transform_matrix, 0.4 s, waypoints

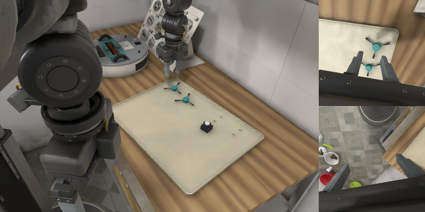R 349 -168 335, 0 0 -100, 0 100 0, 110. L 395 517 100, 0 0 -100, 75 66 0, 42. Base. Camera 478 -370 668, -12 76 -64, 99 16 0
right matrix: -1.000 0.000 0.001 0.349 0.000 1.000 0.002 -0.168 -0.001 0.002 -1.000 0.335; gripper: 0.110
left matrix: -0.660 0.751 -0.002 0.395 0.751 0.660 -0.002 0.517 0.000 -0.003 -1.000 0.100; gripper: 0.042
base: 0.000 0.000 0.000

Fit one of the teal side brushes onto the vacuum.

left matrix: -0.659 0.752 0.001 0.411 0.752 0.659 -0.002 0.524 -0.002 -0.001 -1.000 0.019
